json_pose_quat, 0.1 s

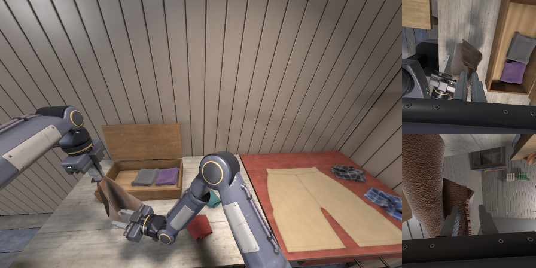R 343 300 214, 30 95 -13, -95 30 0, 33. L 398 331 409, 0 -1 -100, 100 0 0, 6. Base. Camera 61 -5 796, 83 -6 -56, -8 -100 0
{"right": {"position": [0.343, 0.300, 0.214], "rotation": [0.532, -0.444, 0.606, 0.391], "gripper": 0.033}, "left": {"position": [0.398, 0.331, 0.409], "rotation": [0.004, 0.707, 0.707, -0.001], "gripper": 0.006}, "base": [0.000, 0.000, 0.000]}

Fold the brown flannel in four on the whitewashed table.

{"right": {"position": [0.346, 0.309, 0.213], "rotation": [0.538, -0.441, 0.601, 0.395], "gripper": 0.031}, "left": {"gripper": 0.007}}
